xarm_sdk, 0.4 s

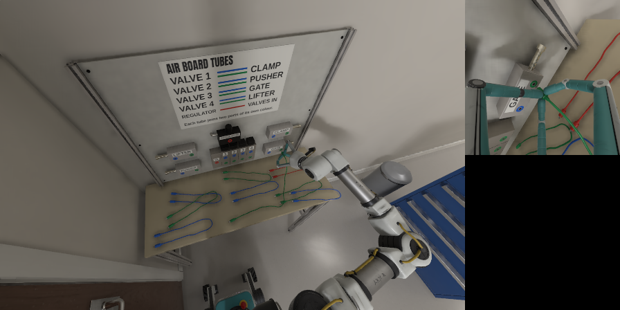R 687 -451 109, 76 -2 -65, -64 2 -76, 7, tips 0 -6 164, 10 3 168, -12 5 167. Base. Head -16 53. Camera 221 -32 862, 57 -16 -80, -28 -96 -1
arm.set_servo_cartesian([686.7, -451.3, 109.3, -130.2, 0.1, -91.9])
arm.set_gripper_position(34)
arm.move_thumb(0.0, -5.7, 164.0)
arm.move_index(10.3, 3.1, 167.8)
arm.move_middle(-12.3, 5.1, 167.4)
base.move(0.0, 0.0, 0.0)
head.move(-16.5, 53.3)

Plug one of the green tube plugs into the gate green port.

arm.set_servo_cartesian([699.6, -452.8, 111.6, -129.4, 0.0, -93.9])
arm.set_gripper_position(0)
arm.move_thumb(0.0, -4.8, 164.3)
arm.move_index(1.6, 1.2, 163.2)
arm.move_middle(-4.3, 2.2, 163.5)
base.move(0.0, -0.1, 0.0)
head.move(-16.5, 53.4)
